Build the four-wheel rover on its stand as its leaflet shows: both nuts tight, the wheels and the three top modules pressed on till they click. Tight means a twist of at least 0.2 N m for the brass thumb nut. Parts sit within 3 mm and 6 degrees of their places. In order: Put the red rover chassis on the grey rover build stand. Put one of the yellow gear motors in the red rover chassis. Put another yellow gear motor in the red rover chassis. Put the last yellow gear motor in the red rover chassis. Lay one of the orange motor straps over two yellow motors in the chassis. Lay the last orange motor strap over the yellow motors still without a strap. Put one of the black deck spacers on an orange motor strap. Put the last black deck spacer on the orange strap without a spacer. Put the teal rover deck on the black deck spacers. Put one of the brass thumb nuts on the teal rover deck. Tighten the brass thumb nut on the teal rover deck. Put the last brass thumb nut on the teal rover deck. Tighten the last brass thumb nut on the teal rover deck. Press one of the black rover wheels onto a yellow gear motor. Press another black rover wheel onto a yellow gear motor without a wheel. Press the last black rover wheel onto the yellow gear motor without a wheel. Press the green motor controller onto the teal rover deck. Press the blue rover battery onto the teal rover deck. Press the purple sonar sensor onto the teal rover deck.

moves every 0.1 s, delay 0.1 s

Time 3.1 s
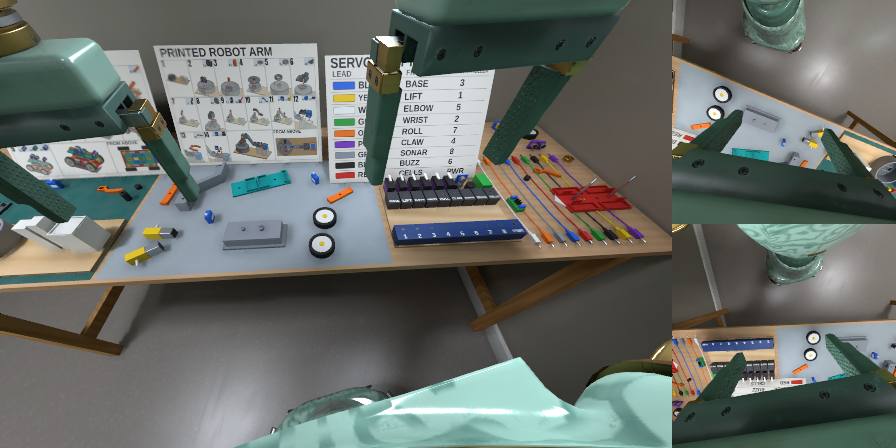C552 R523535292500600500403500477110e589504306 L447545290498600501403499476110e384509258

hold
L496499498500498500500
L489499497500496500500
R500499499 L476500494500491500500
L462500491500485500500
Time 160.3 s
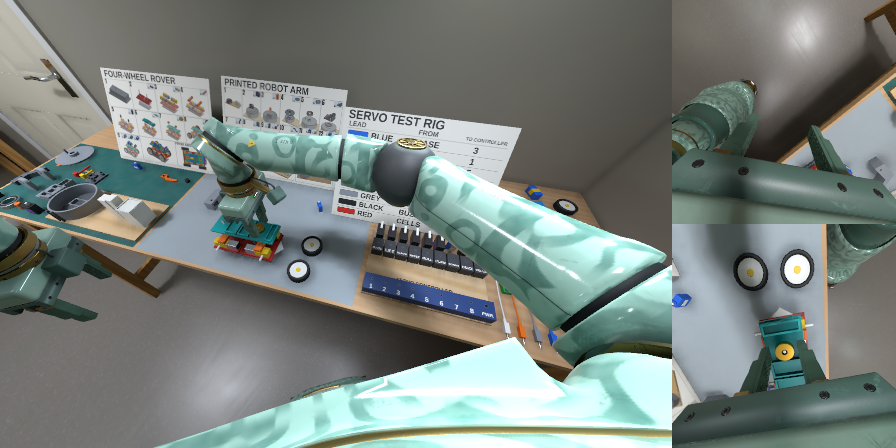C552 R453610332499600500499500400036e524553314 L392602287501600502473498596069e363544221

R500499500500447500500e500496500
R500499499500447500500
R500500499500447500500
R501500500500446500500
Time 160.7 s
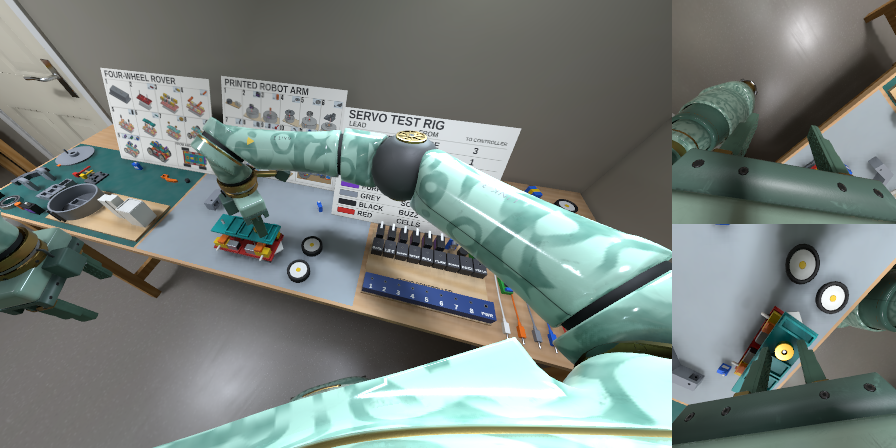C552 R453610331500600499570499429036e524550314 L392602287501600502473498596069e363544221

R501499500500447501500
R501499500500447501500
R500499500500447500500
R500499499500447500500
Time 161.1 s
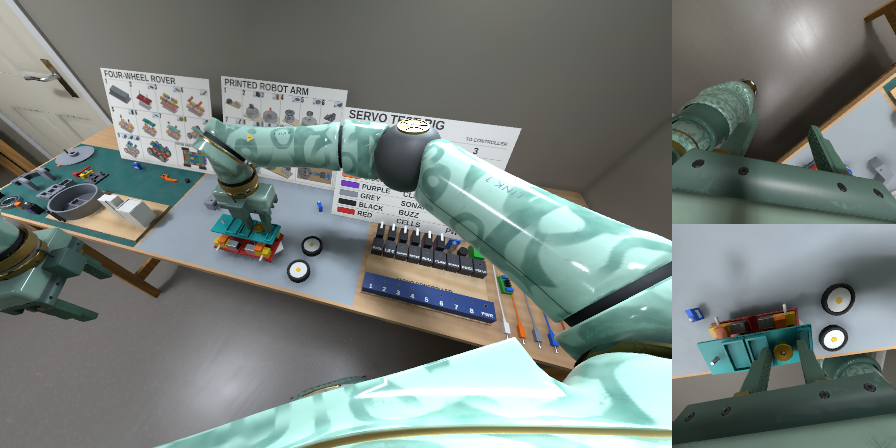C552 R453610331500600499600500499036e524547315 L392602287501600502473498596069e363544221

R500499499500446500500
R501499500500447500500
R500499500500447500500
R500499500500447501500
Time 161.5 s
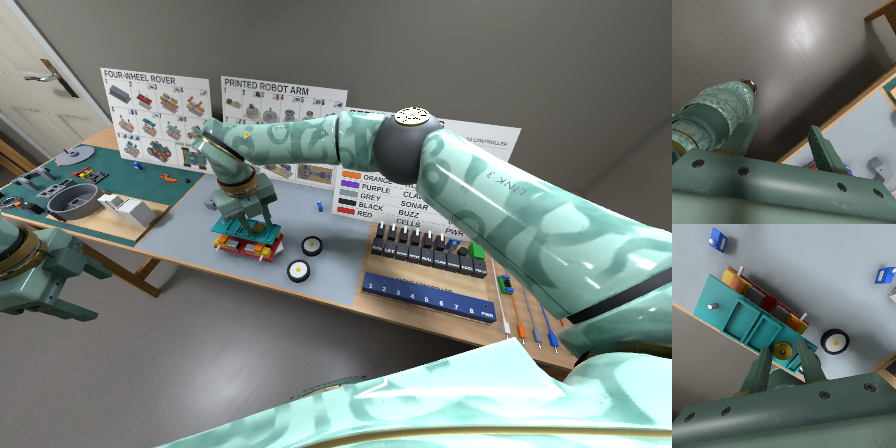C552 R454610331501600500571500570036e523543315 L392602287501600502473498596069e363544221

R500500500500447501500
R501500500500447500500
R501500499501446500500
R500499499500447500500
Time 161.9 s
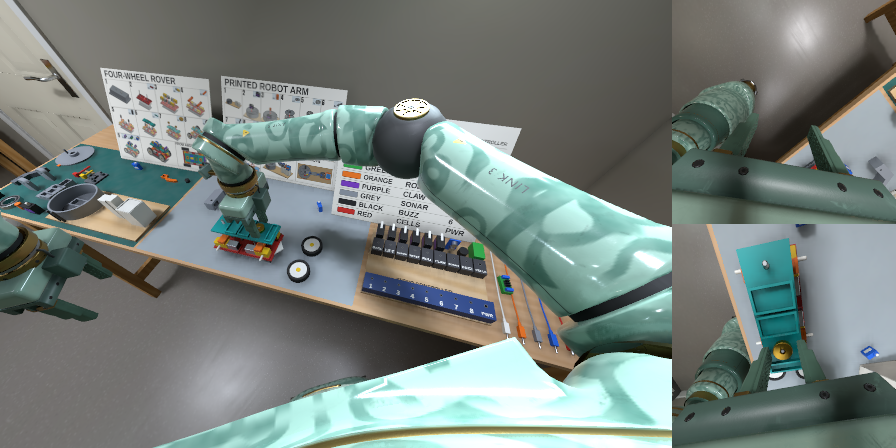C552 R454610331500600501500499600036e523541315 L392602287501600502473498596069e363544221

R500499500500447500500
R500499500500447500500
R501500500500447500500e500499500
R500500499500447500500
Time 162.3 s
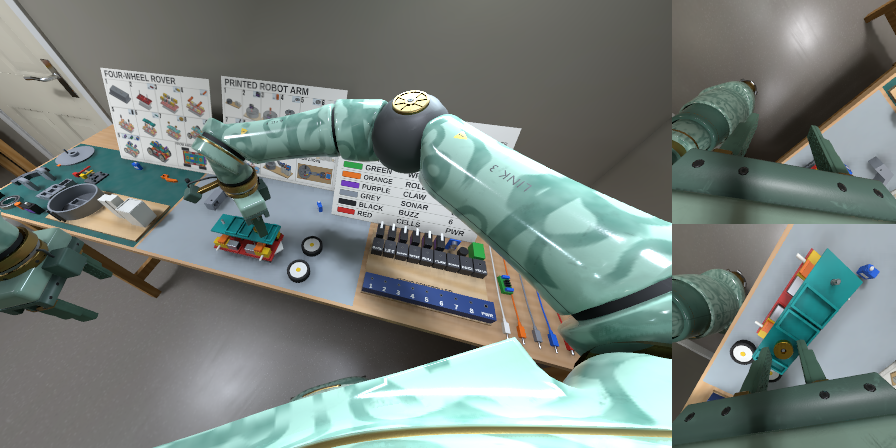C552 R454610332500600501429499571036e523539314 L392602287501600502473498596069e363544221

R500500499500447500500
R500499500500447500500
R501499500500447500500
R501499500500447500500
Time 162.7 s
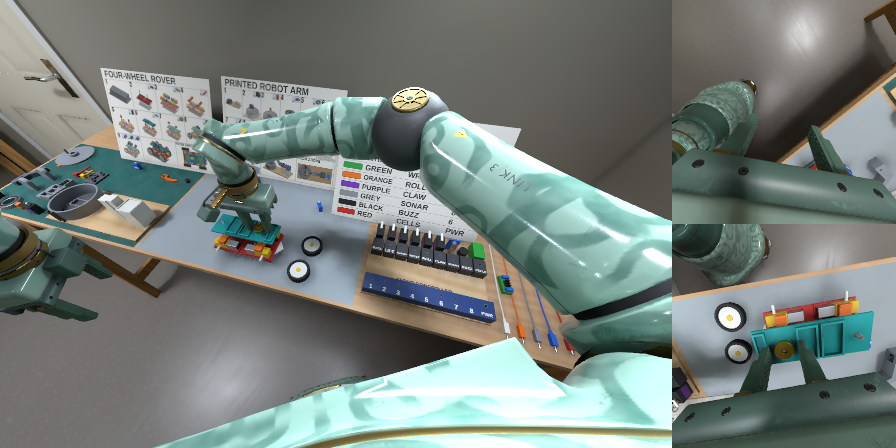C552 R454610332499600501400499500036e522538314 L392602287501600502473498596069e363544221

R500499500500446500500
R500499499500450500480
R500499499500469500500
R500500499500488500500
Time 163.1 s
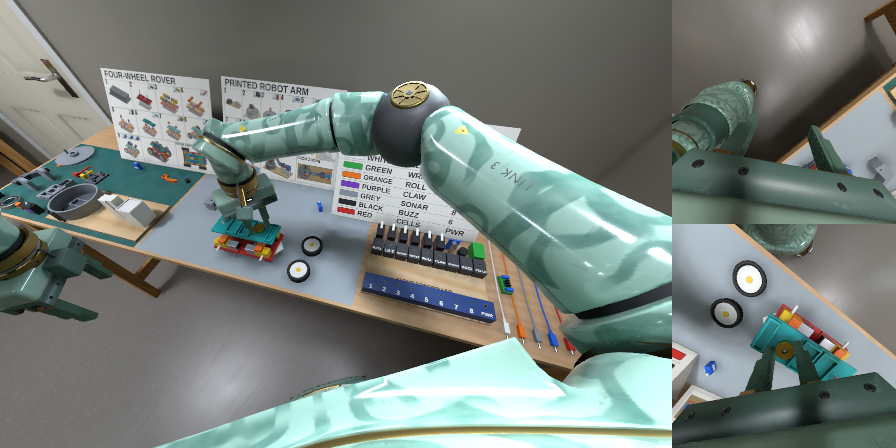C552 R454610332499600500421499439024e522536314 L392602287501600502473498596069e363544221

hold
R501500500
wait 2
R501500500500522500500
R501500500500544500500
